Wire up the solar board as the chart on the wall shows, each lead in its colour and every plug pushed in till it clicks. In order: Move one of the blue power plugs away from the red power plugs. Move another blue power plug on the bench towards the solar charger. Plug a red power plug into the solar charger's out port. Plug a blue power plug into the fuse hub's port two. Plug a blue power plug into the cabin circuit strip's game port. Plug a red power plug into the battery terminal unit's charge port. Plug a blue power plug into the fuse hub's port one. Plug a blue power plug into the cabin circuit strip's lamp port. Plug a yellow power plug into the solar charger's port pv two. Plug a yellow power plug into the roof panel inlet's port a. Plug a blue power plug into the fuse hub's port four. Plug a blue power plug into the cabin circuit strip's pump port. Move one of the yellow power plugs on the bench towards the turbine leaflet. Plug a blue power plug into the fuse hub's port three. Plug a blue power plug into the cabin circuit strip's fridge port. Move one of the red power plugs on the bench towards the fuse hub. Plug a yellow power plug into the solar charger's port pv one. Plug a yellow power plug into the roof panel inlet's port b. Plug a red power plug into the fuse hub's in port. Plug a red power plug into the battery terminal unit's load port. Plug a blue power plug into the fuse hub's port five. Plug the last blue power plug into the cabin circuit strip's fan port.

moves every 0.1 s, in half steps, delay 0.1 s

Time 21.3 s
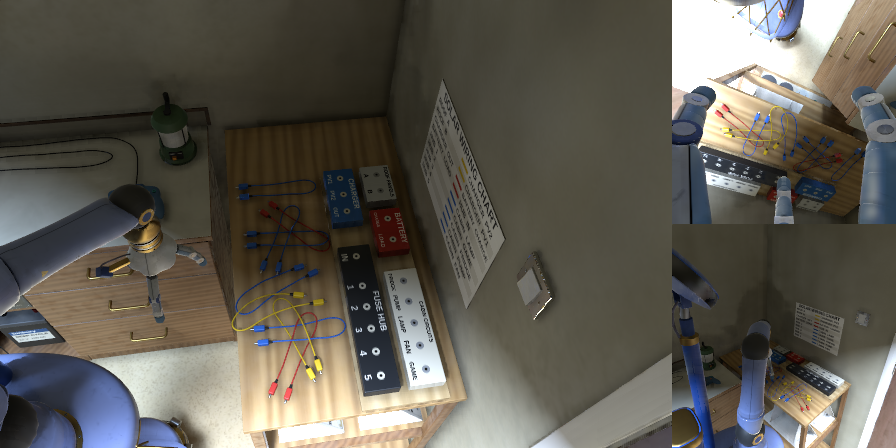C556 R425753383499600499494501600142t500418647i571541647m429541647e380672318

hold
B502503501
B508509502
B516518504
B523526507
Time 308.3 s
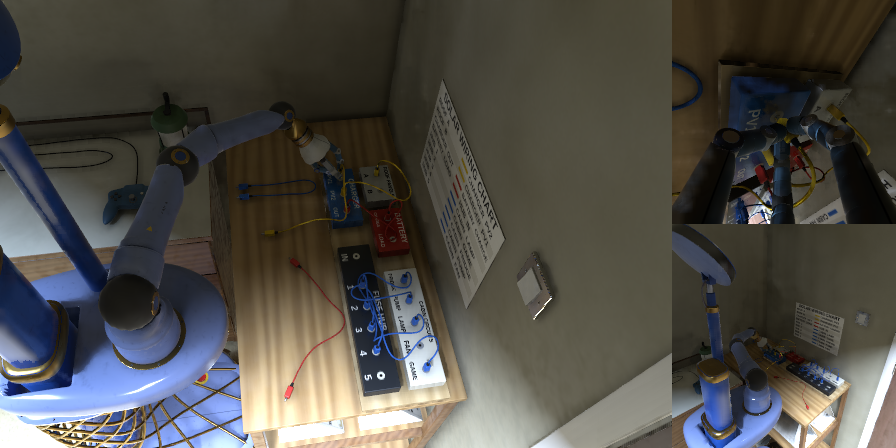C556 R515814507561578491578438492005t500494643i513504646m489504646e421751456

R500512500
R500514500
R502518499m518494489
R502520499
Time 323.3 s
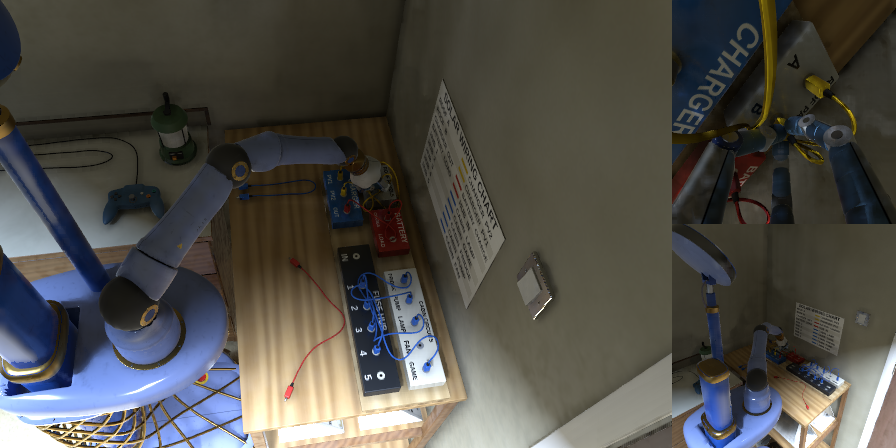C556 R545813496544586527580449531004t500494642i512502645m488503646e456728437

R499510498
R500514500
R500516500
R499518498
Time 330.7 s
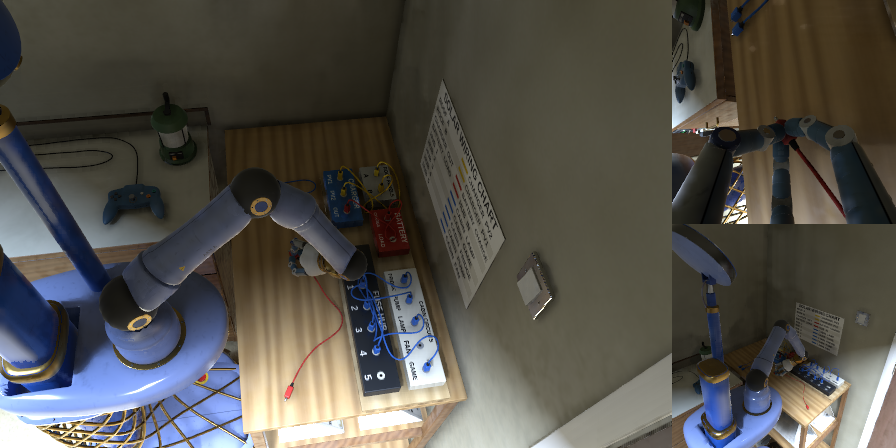C556 R488818440446568549550573454005t500493642i511503644m488503644e472711409

R500496500
hold
Ri476493484
hold
R506490501497500500500i475493484m525493484
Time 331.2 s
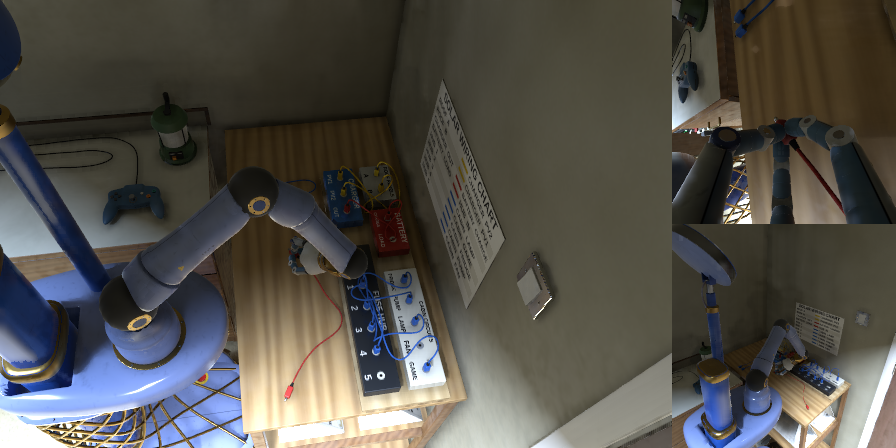C556 R488818440446568549550573454005t500493642i511503644m488504644e472711409

R516474501492500496500t500506497
R528460502479502488500
R539456507462506481500
R543458509450508474500m525494484
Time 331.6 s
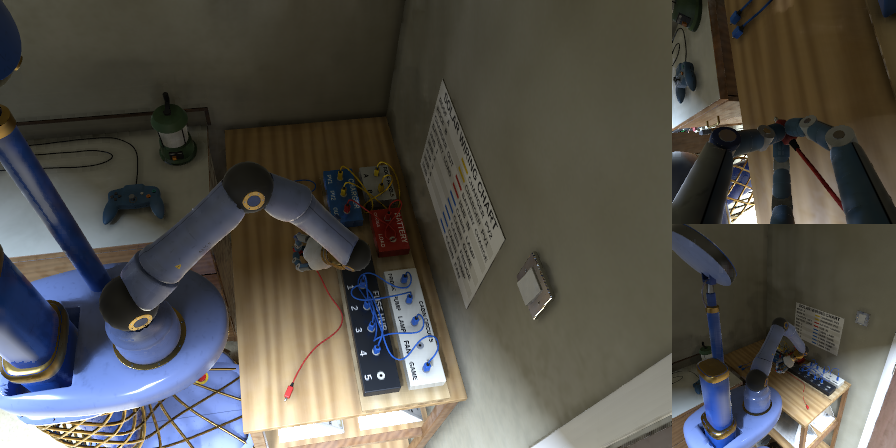C556 R491813440449574544553567448005t500493642i511503644m488504644e468707410

R546464509446508469500
R545470508447510467500e436492558
R543476509447510467500t500505497i474494483
R541482510449510465500m526493483
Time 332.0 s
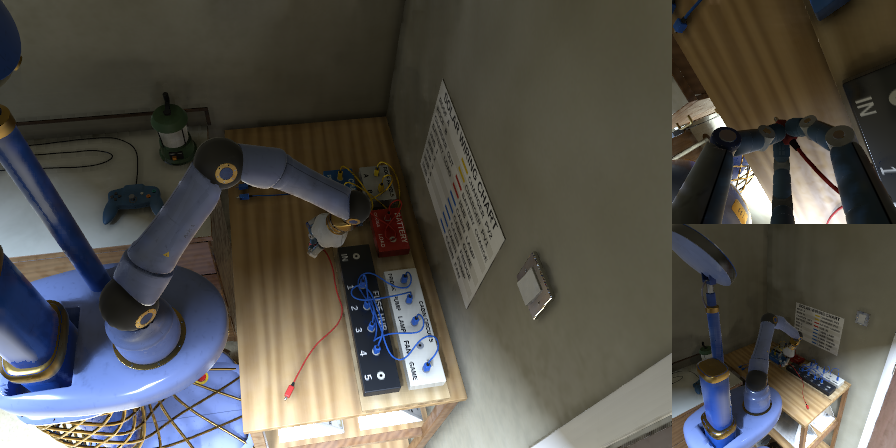C556 R502806440469594515559531425005t500493642i511503644m488504644e454702420

R543486509449512463500t500505498e444538574
R546486509451512461500t500504498e439566590
R545488512449510460500m526494483e439592594
R550492511451510459500e450614585
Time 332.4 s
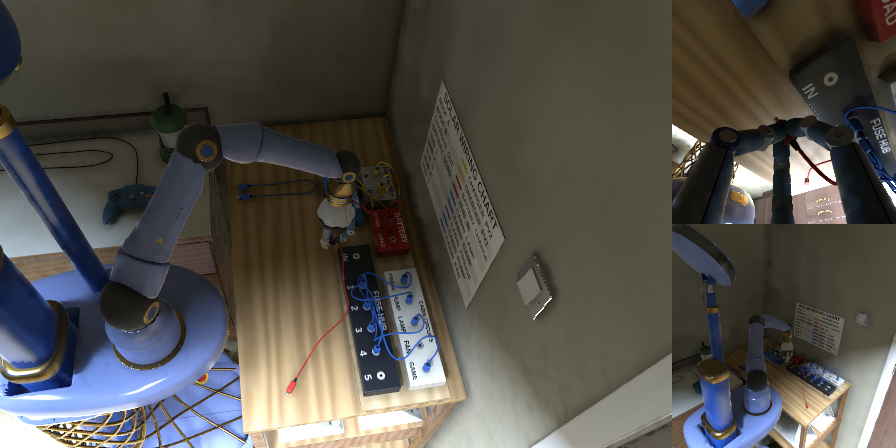C556 R512802441494598480554487417005t500493642i511503644m488504644e443710435

R557494508453510457500i473494482m527494483e469634571
R552512507459506463500e489628550
R539540507473504475500t500503499e505598524
R524552503485502486500i474494483
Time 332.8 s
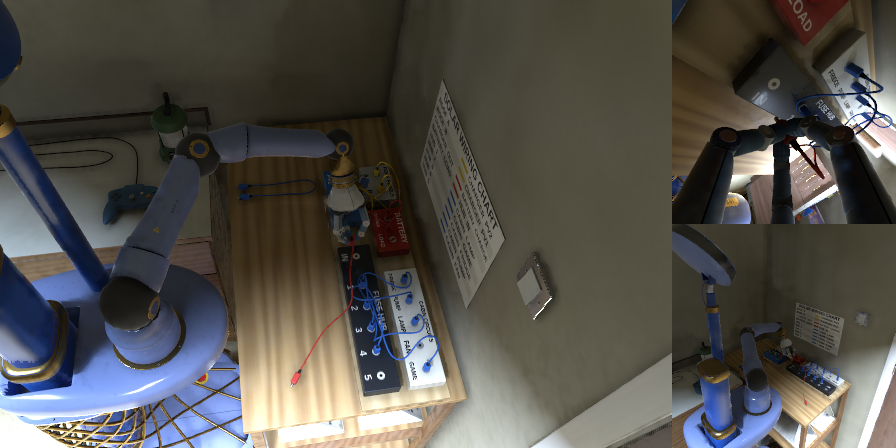C556 R525802442520583447537444426005t500493642i511503644m488504644e437740450

R512548499
R503534498i473494482
R502516499499498498500
R500502500
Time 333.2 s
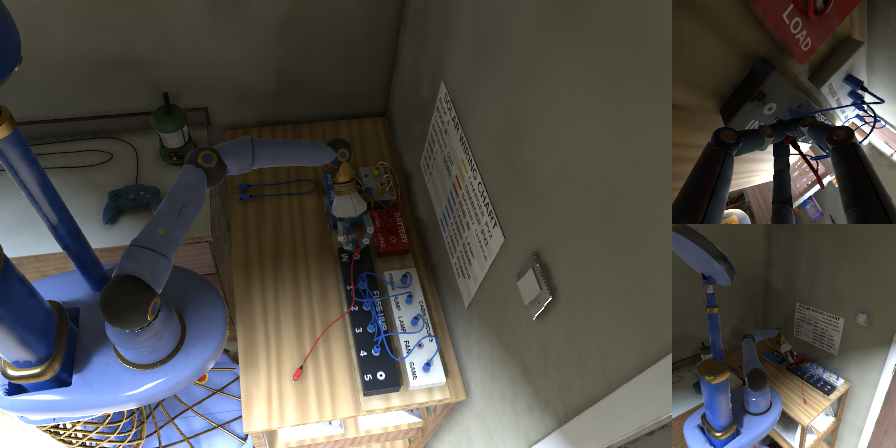C556 R528811442523579443534439428005t500493642i511503644m488504644e438746451

Rt500502499
hold
R500502500503500500500i473495482
R498504501507500500500
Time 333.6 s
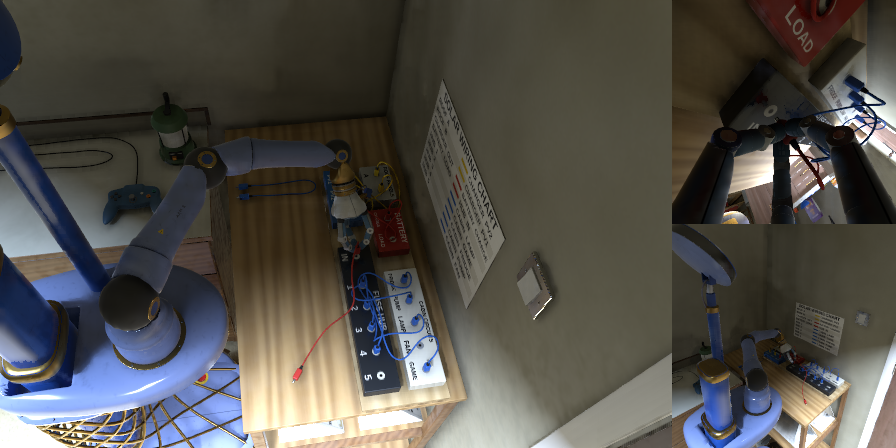C556 R528811442523579443534439429005t500493642i511503644m488504644e438746451

R498506501507500500500
R498508501t500501499m527495482
R500510500
R500510500t500501500i473495483m527495483
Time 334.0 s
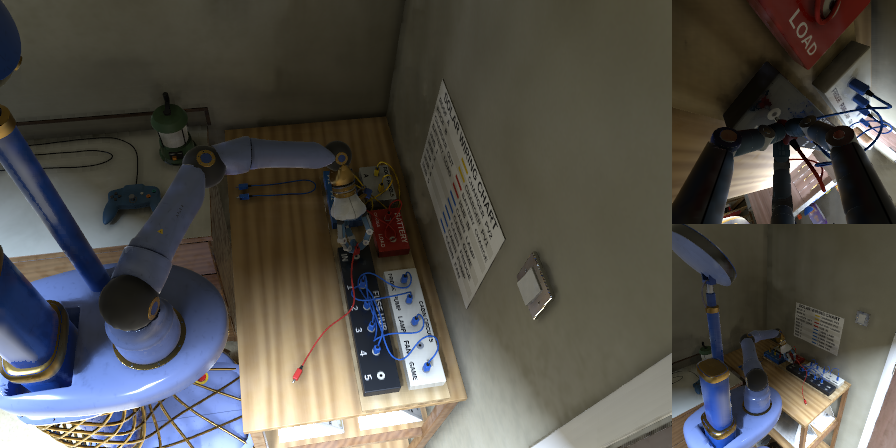C556 R527812443523581446534442426005t500493642i511503644m488504644e438745451

R500508500
R500508500t500501500i473496483
R500510500
R500510500
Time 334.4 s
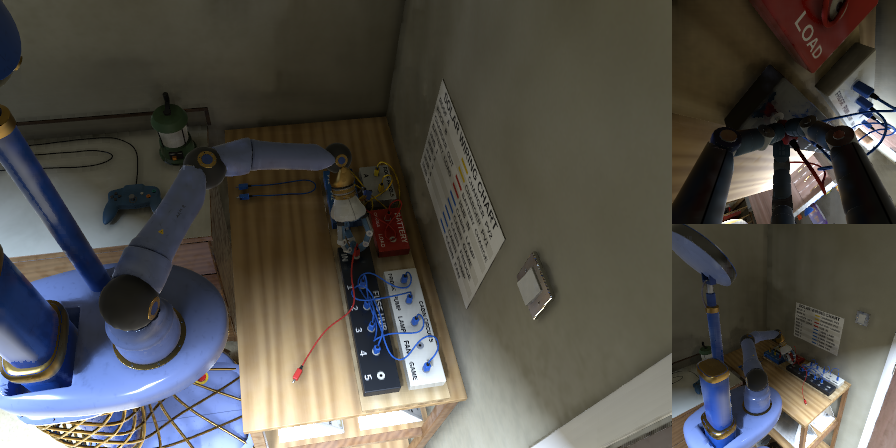C556 R527814443524581446534441426005t500493643i511504644m488504644e438746451

R500512500
R500514500
R500516500t500500501m527495483
R500518497
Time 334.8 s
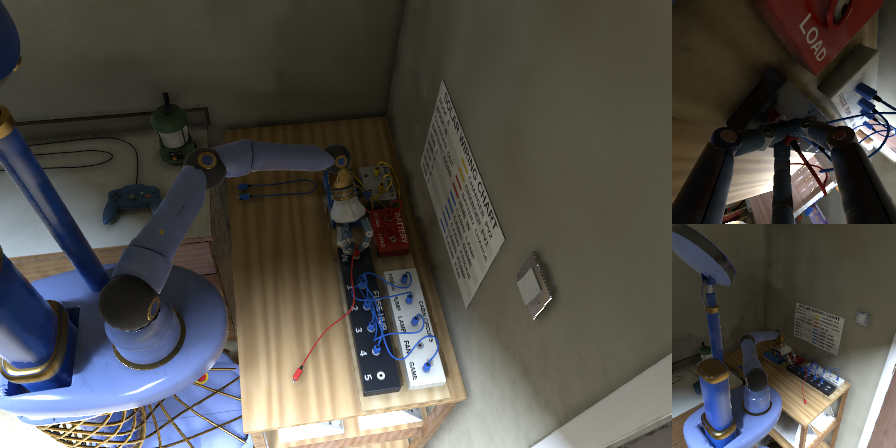C556 R527815443524581446534441426005t500493642i511504644m488505644e438747451

R500516497t500499500
hold
hold
Rt500509494i479489486m521489487
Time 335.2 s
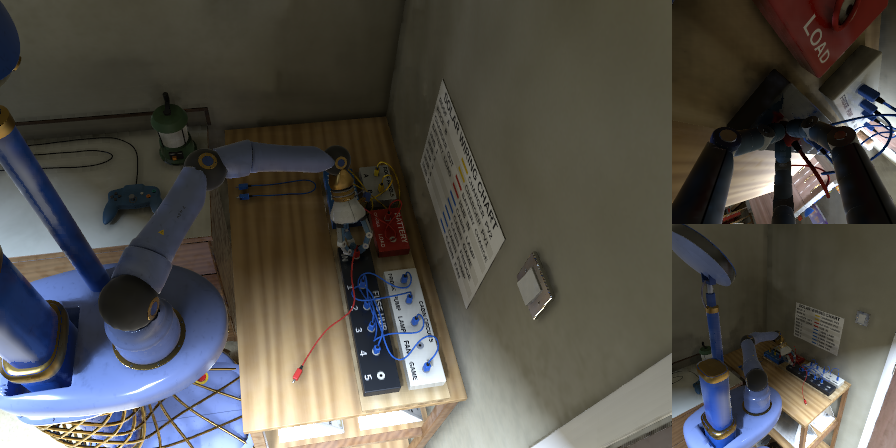C556 R528816443524581446534441427006t500492643i511505644m488506644e438748451

hold
R501500502500500500500m522489486
Rt500504498i477490486
Ri477491486m523491486
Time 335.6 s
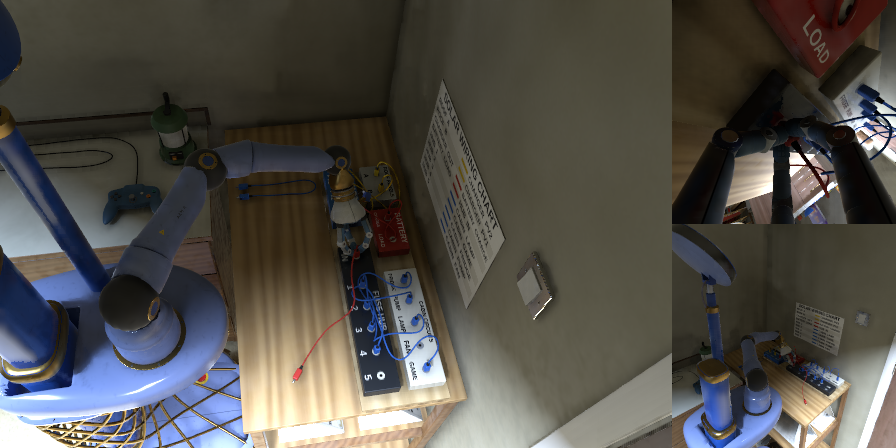C556 R528816443524581446534441427003t500496640i511503644m487504644e438748451

R500502500
R500500500i477492485m524492485
hold
Ri477493485
hold
R500500500m525493485
hold
Rt500504498i476493485
hold
Rt500503498i481493488m519492488
R500506500500502500500t500501499i492498496m508498496
R499510498501504502500t500499500i501500500m500501500
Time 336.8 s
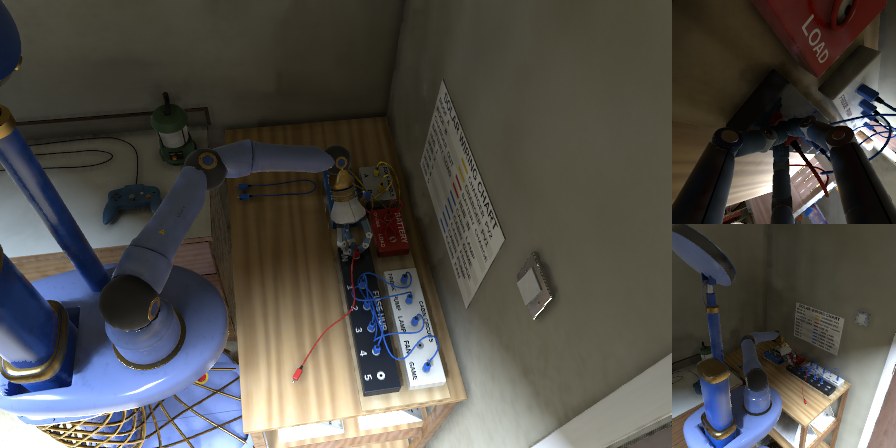C556 R528816443524581446533441427004t500496641i511503644m487504644e438747451

R497492500501502502500i501500500m499501500
R498464497504498502500t500497501i501500500m499500500
R493436493518502504500t500497501i501501500m498501500
R487422489533510509500t500493501i504504500m496503500
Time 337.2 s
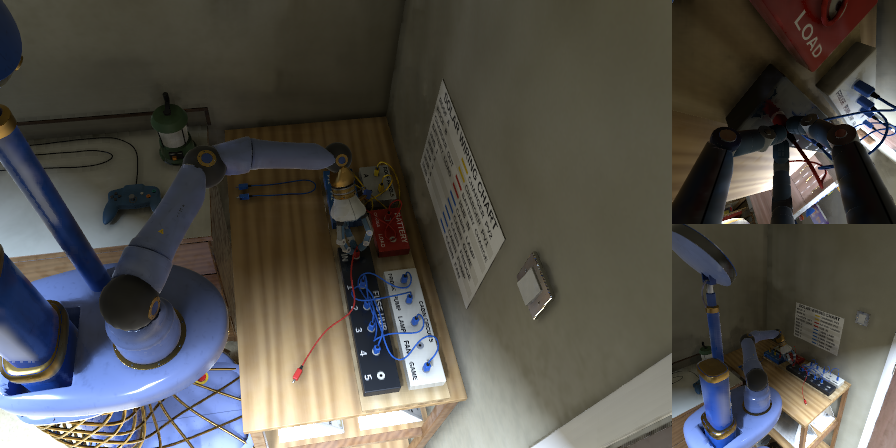C556 R527809443522584451534446423008t500493641i514504645m485505645e437740450

R486424488542524507500t500484503i510508501m490508501
R488432486545536505500t500478504i514511501m486511501
R485442479544546503500t500476504i516512501m484512501
R481452469540552504500t500482502i513509501m488508501
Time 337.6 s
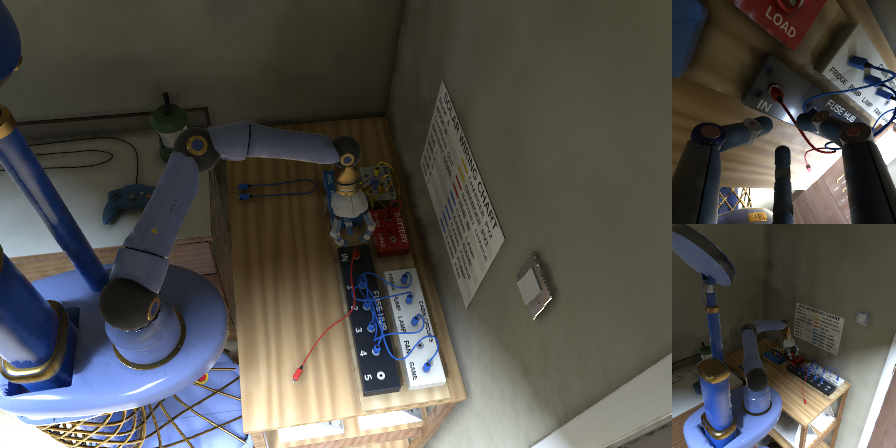C556 R523795440510597477513476404045t500470645i527514646m472515646e438721444

R479466461530556501500m493505501
R478478452520560501500i504503500e492472486
R477488450510562500500e489490498
R477496450502562499500
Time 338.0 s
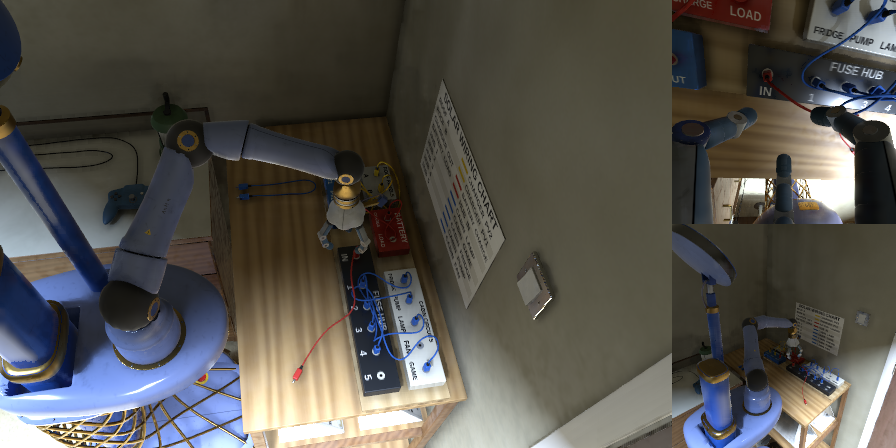C556 R518790431503600492469493405064t500460646i535520647m465520647e436713440

R478502452496564498500t500499500
R481506452493564497500
R483508456490564497500
R483508458489562498500e498534518
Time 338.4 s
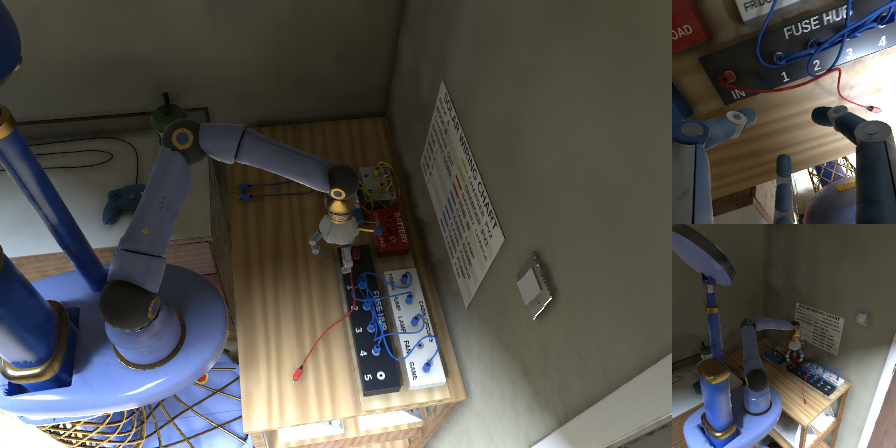C556 R514791420501599487428492431065t500460646i535520646m465520647e435715442

R483510458488562496500
R484510457485562496500
R484510457484562494500
R486512459485562493500
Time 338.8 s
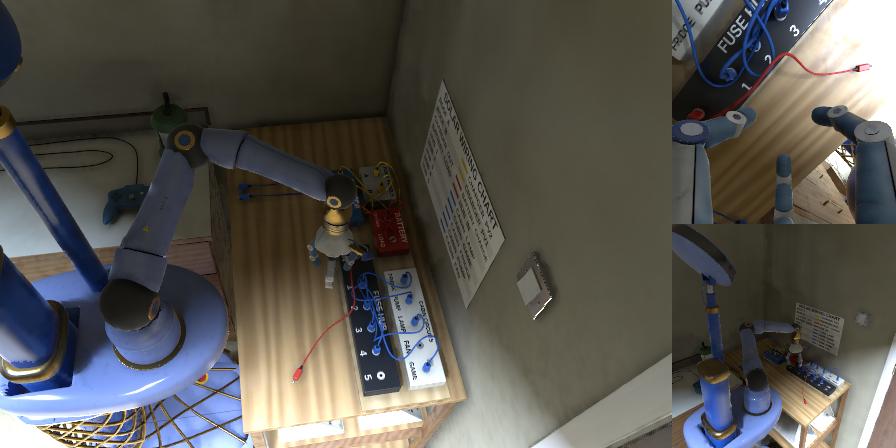C556 R510793411496598478404490473065t500460646i535520646m465520647e435723446

R485512462484562492500
R486512459481562491500e509548516
R484514460480560489500e510552515
R485514462480560489500e513550511
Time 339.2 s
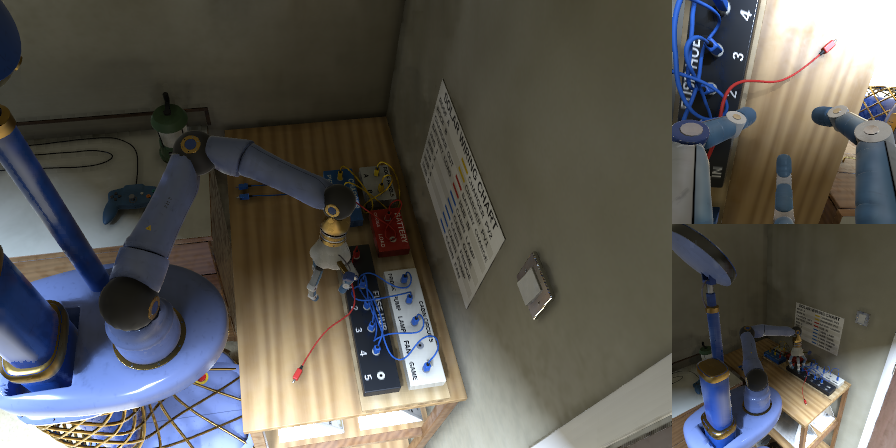C556 R507795403491595470401496515065t500460646i535520646m465520647e436730448

R485514462479560488500e513550508
R487514460478558486500e510552507
R486514459477556485500
R486514459476556483500
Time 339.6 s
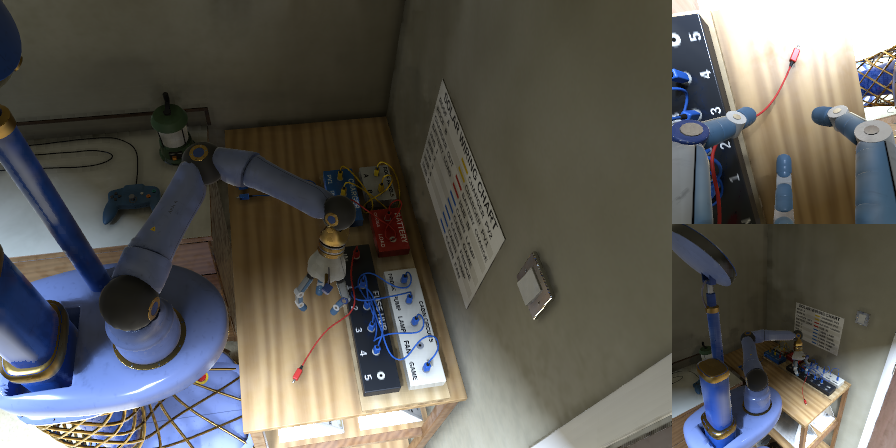C556 R504798394486591461418511556065t500460646i535520646m465520647e438741450

R486516459475556481500
R484518457472556481500
R483518456471554479500
R483518456472552478500e509566496
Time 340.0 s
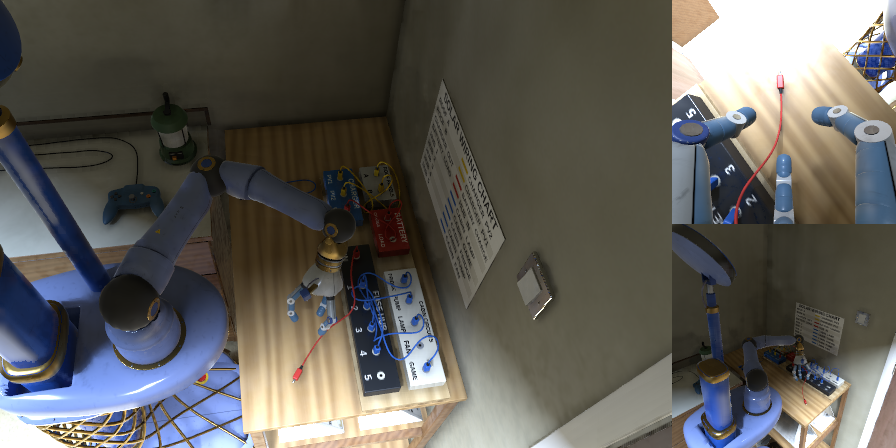C556 R500802383479584450456538582065t500460646i535520646m465520647e441756451

R482520454471552476500
R481522449470550475500
R480528448469548473500
R480534448468548472500e503548490
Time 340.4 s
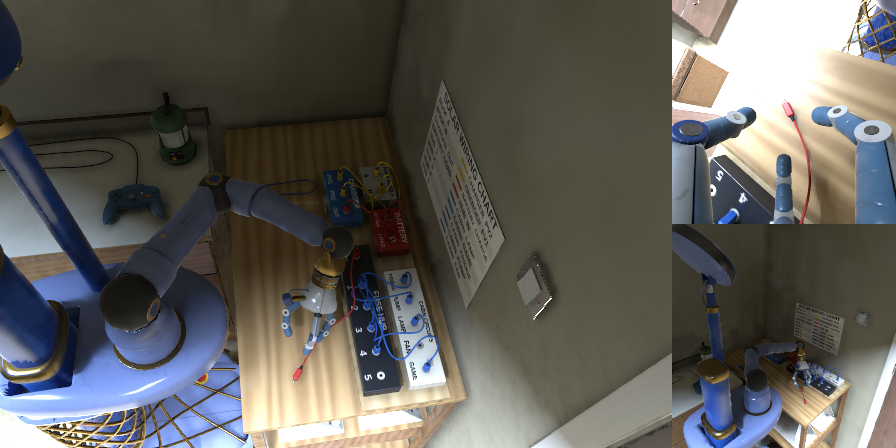C556 R496806373474577442493558581065t500460646i535520646m465520647e442766449

R482544454469544473500e505520494
R487552465473536475500e502512496
R492550479484522484500e505504497
R496540491493508493500e503502498
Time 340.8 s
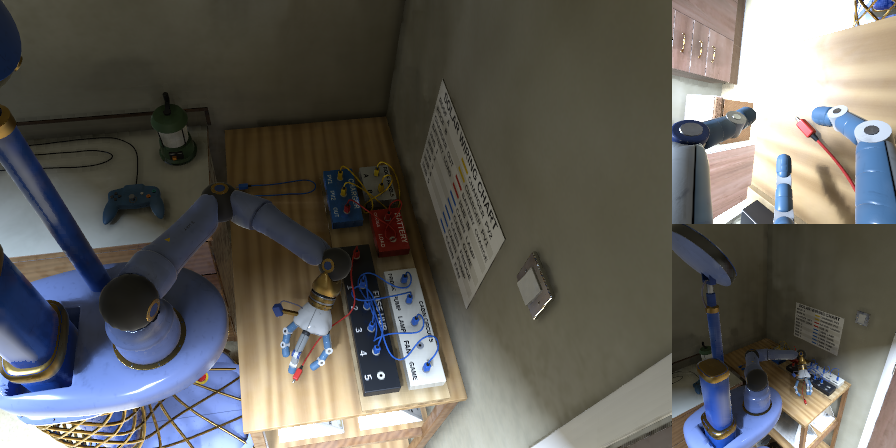C556 R492816364469569435528572564065t500460646i535520646m465520647e443773448

R498524497e499506498
R499508498500500500500
R500500500
hold
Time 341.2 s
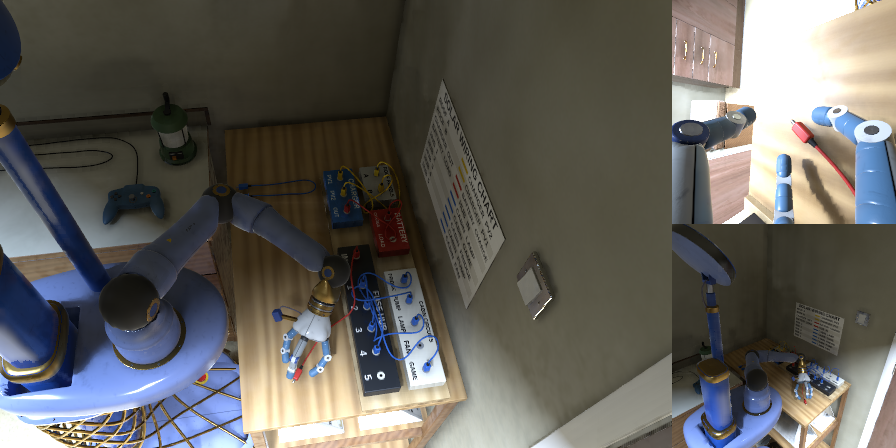C556 R492820363468569434530573562065t500460646i535520646m465520647e443774447

hold
hold
R500504500t500504500i496498500m505497500
R500510503502500499500t500510500i491495500m509495500
R500516503t500511500i490494500m511494500
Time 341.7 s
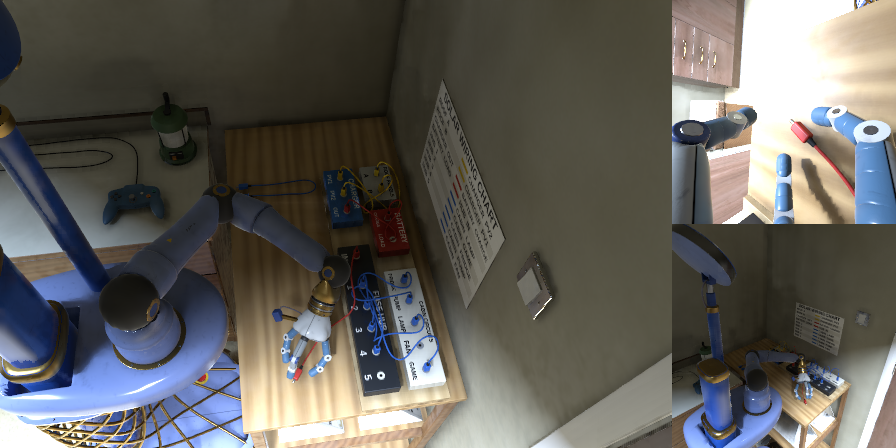C556 R492821364469569435530572562056t500464646i532518646m469518647e443774447

R501520502t500511500i490494500m511494500
R501520502t500511501i490494500m510494500
R500518500502500499500t500502500i496498499m504497499e503494500
R500514500t500509497i487493495m513493494e507480503
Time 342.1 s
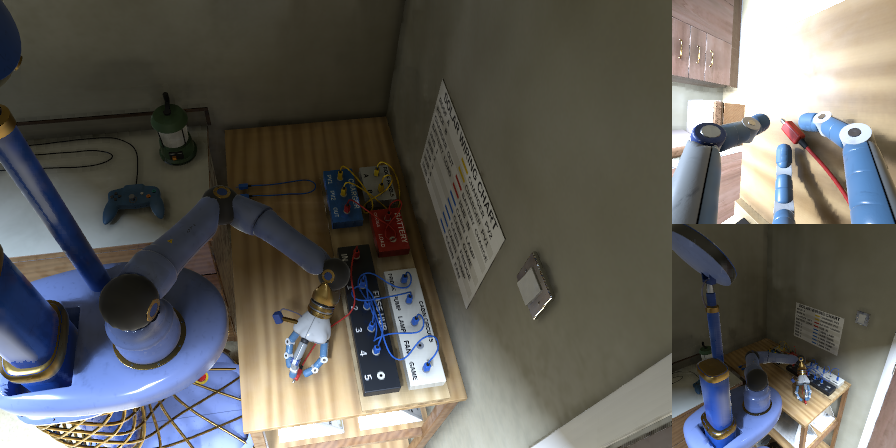C556 R492825364469569435530572562031t500476647i521512647m480512647e443776447

R500512500t500503500i497498500m502499500e502484503
Rt500506498i495497498m506497498e501492502
Rt500509496i490494495m510494495
Rt500513494i485492492m515491491
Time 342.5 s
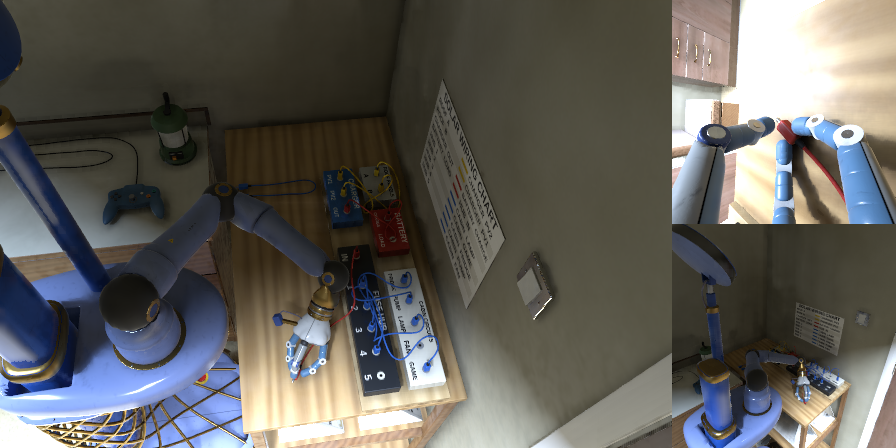C556 R492827364469570435531572563018t500482645i515508644m486508645e444773447

Rt500507498i490495496m510495495
Rt500491505i505506504m494507504
Ri506508505m492509505
R500502500t500496504i504506503m495506503
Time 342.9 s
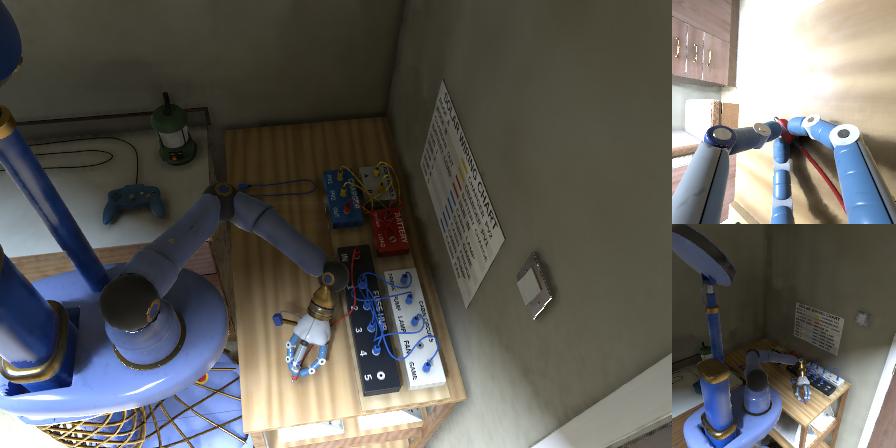C556 R492827364469570435531572563016t500485644i515507645m486507645e444773447

R500506500t500503501i501501501m499501501
R500506500t500505500
Rt500505500i500501500
Rt500502499i497500499m503500499
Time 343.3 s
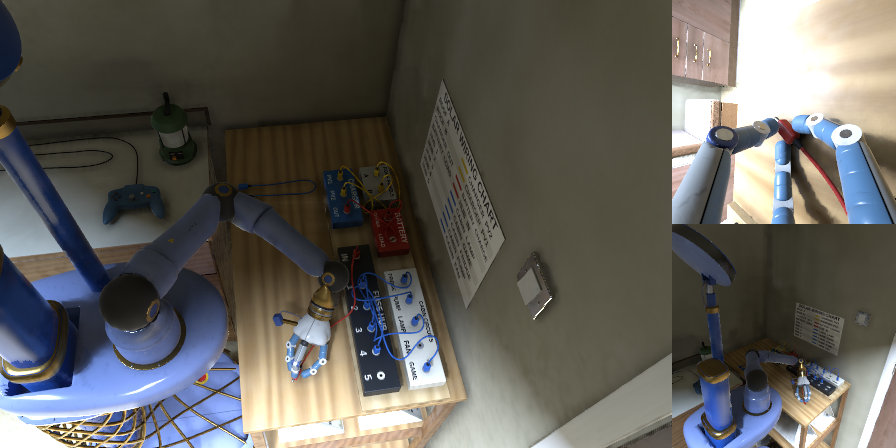C556 R492828364469570435531572563019t500486647i517508647m483508647e444773447

Rt500507496i489495495m511495495
R500500500t500513493i480490490m519491490
R502490506t500517490i477487485m523487485
R505478511i478490486
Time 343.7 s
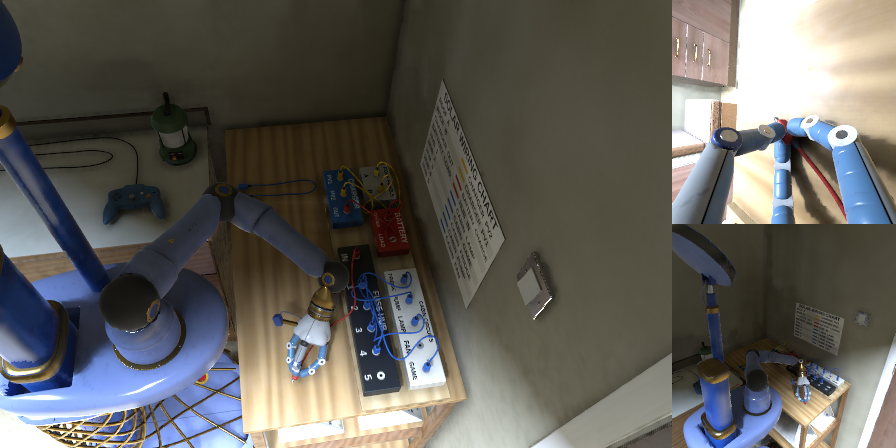C556 R492828364469570435531572563006t500493643i512505644m487505644e444773447

R509466516t500511494m522490486
R508460519t500510494
R509460520i478491485
R507466517m523491485
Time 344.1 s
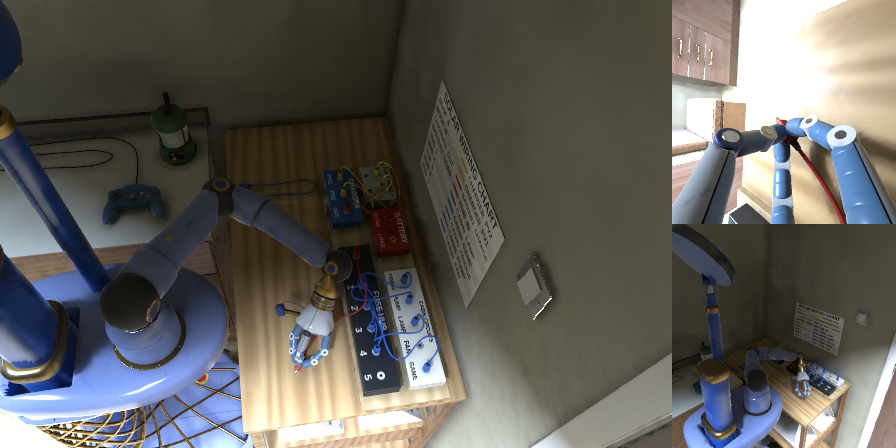C556 R494820368469570436531571563005t500495642i512504644m488504644e444769448

R506482508
R501494502
hold
hold
R501480502503500500500t500509495i477492485m523492485
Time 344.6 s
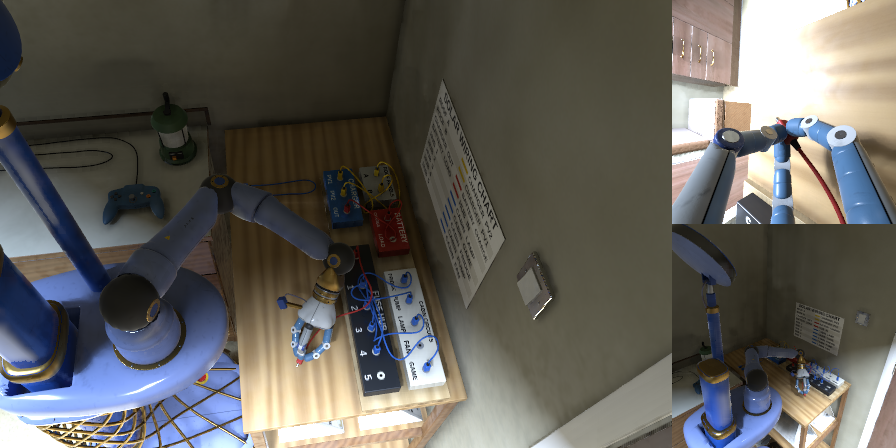C556 R495817370469570436531572563005t500495642i512505644m488505644e443767449

R506456505506498501500
R513434515513498501500
R523422525520496501500
R536420541528494498500e517418490
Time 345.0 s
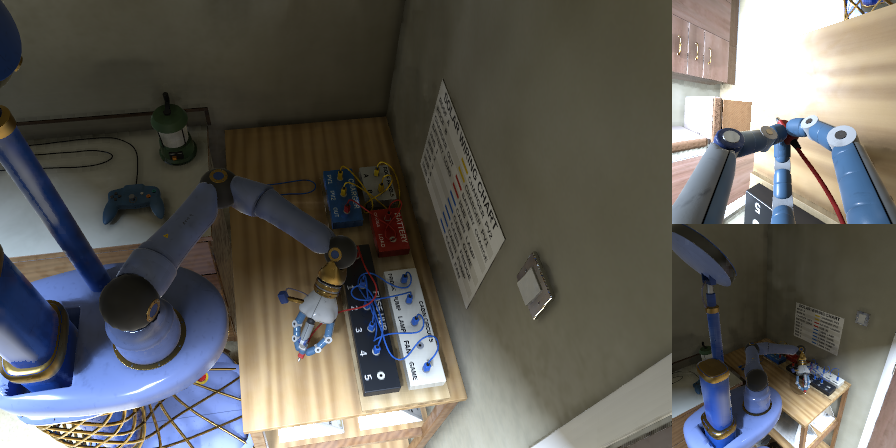C556 R496809372469573439530568567004t500495642i512505644m488505644e445759449

R548424557535494497500e523414481
R561442572540492498500e534418471
R569464581545490498500t500508495i476492485m524493485e536426465
R573478586548488495500e538436461
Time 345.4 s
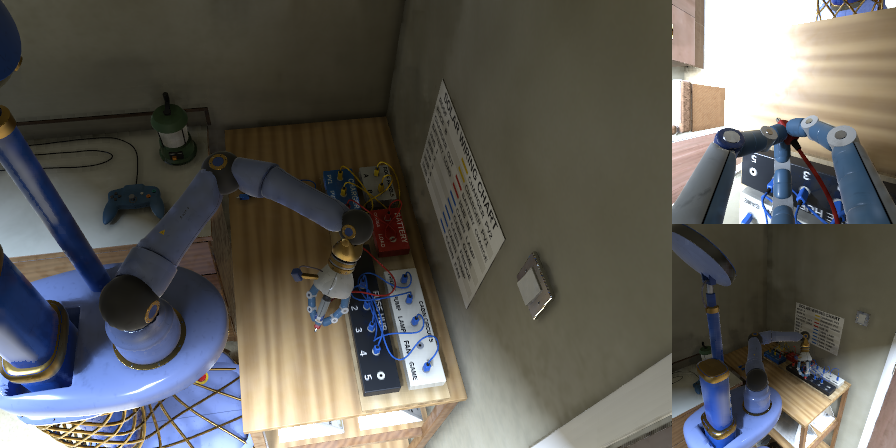C556 R509792387474588461526545585004t500495642i512505644m488505644e452738443

R572486588551488493500e539446458
R572492588553488492500i475493484
R574498587554486489500t500507496m525493484
R575500589554486486500
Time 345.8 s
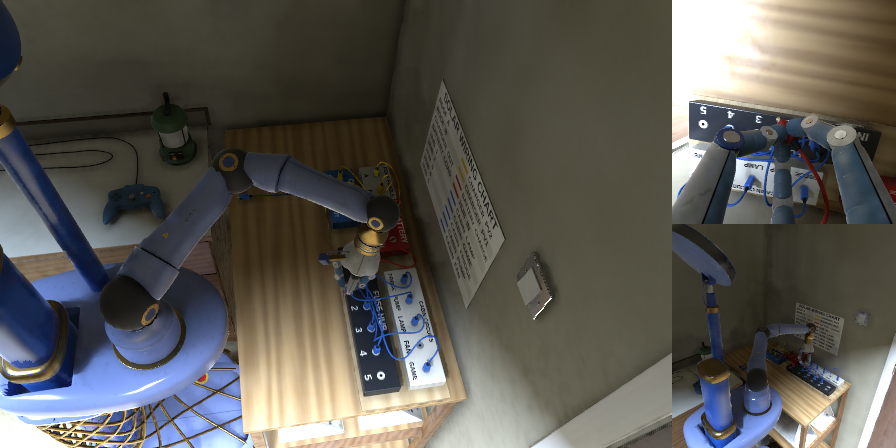C556 R523790404479597489520515597004t500495642i512505644m488505644e459730436

R574504590554488486500
R574508590551488486500
R574510590547488484500
R574518590544490483500
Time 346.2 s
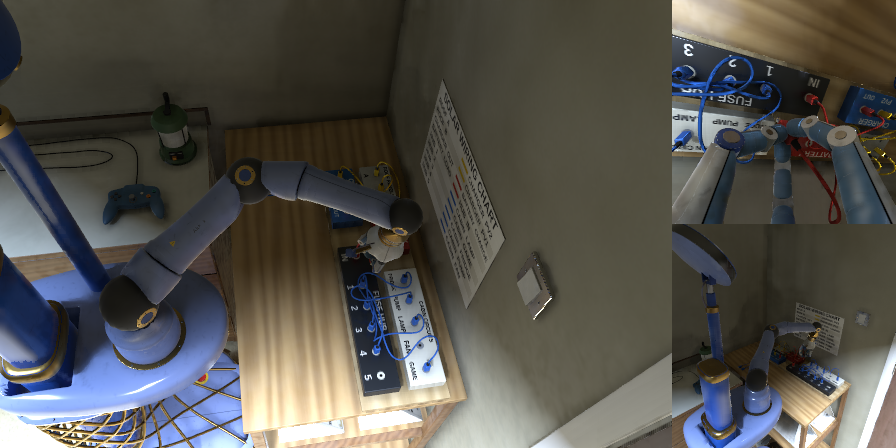C556 R539790424487596524509477597004t500495642i512505644m488505644e468726426

R570528588543492484500t500506497m526493484
R559546573535494487500i474493483m526493483
R545562556528496488500
R529570538519498492500
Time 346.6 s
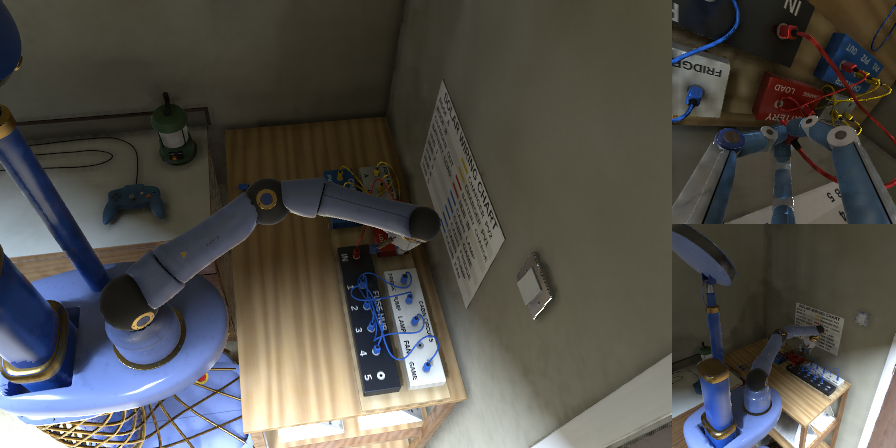C556 R554796443493587549498451587004t500495642i512505644m488505644e477733418

R515568521511500495500t500505497
R507558510
R501544504e502528506
R501524502
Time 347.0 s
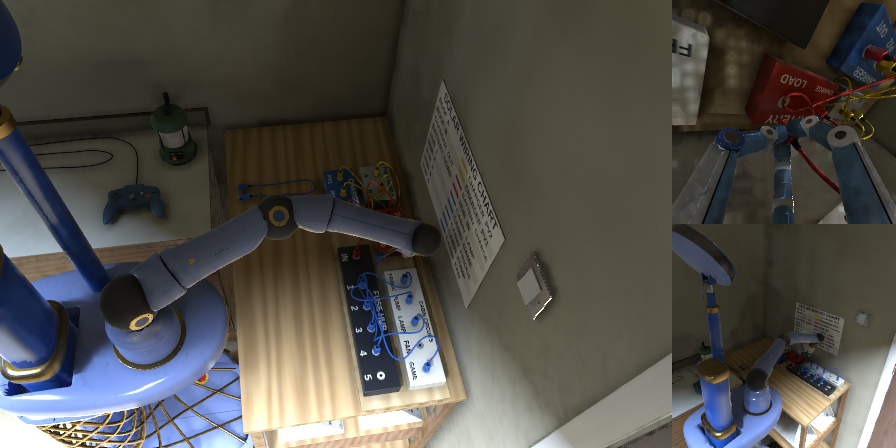C556 R558809449496583556495444583004t500495642i512505644m488505644e481742415

Rm527494483
Rt500504498
hold
hold
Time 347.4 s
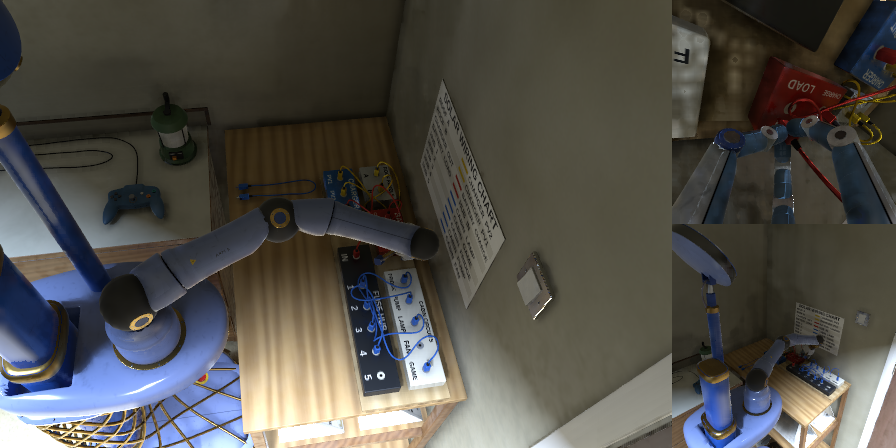C556 R558813449496583556495443582004t500495643i512505644m488505644e481744416

R500502500
R498502501501500502500
R492502506m526494483
R484500512500500503500t500503498
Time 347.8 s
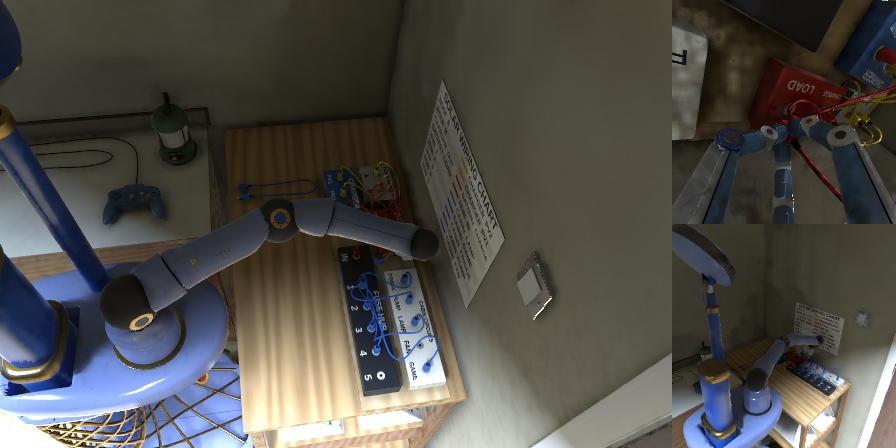C556 R558813450496582557496443582004t500495643i512505644m488505644e481744416

R480500517500500503500i473494482
R482500516m527494483
R482500516
R479500515t500503499i474494484m526495484
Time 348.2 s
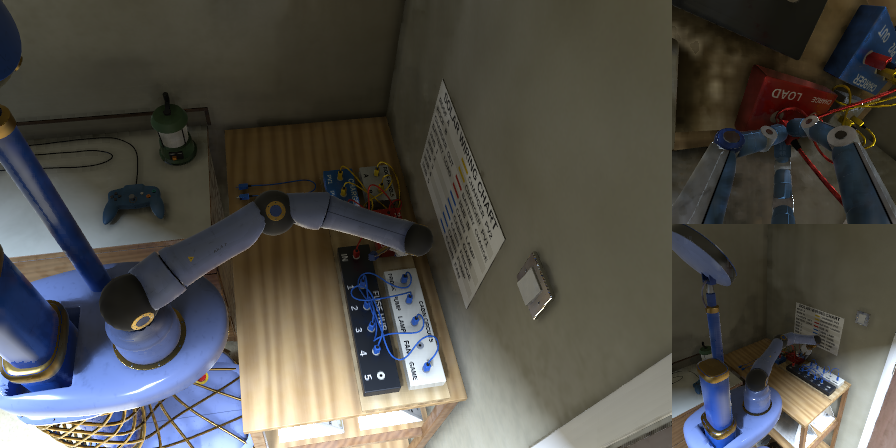C556 R554813453495582557497443582004t500495642i512505644m488505644e479743419

R479500515
R482498513i474494483m527495483
R497500502i473494483
R512500489t500502499
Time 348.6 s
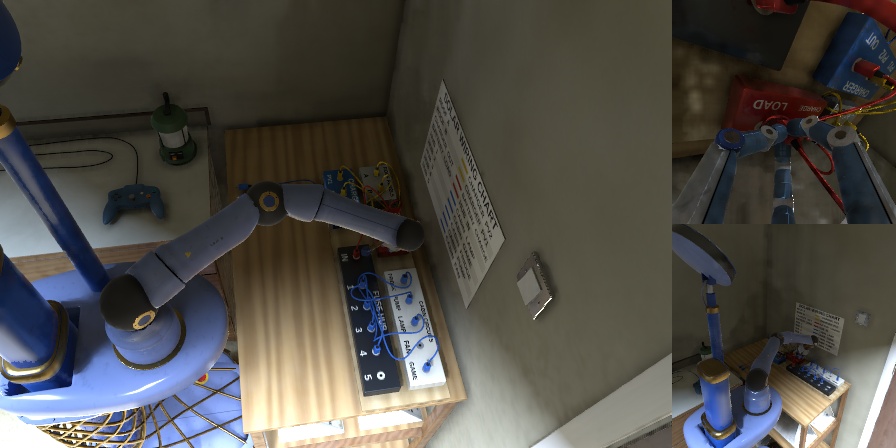C556 R550813456495582557497443582004t500495643i512505644m488505644e475741424

R520498483i474495484m526495484
R520496486
R513496491
Ri474495483
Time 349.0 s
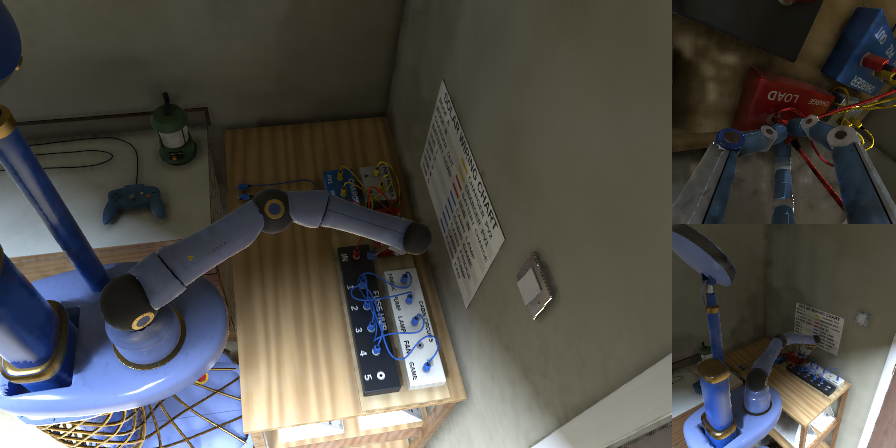C556 R554813453495582556497443582004t500495643i512505644m488505644e478742420

Rt500501499
Rm527496483
Ri473495483
R498494504499500498500
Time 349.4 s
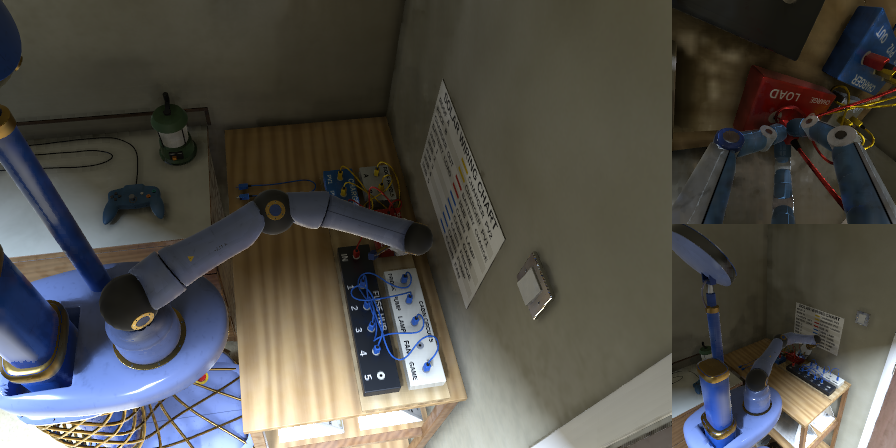C556 R554813453495582557497443582005t500495643i512505644m488505644e478742420

R496490508496500498500t500501500
R492492513495500496500
R492498516495500496500
R494506512
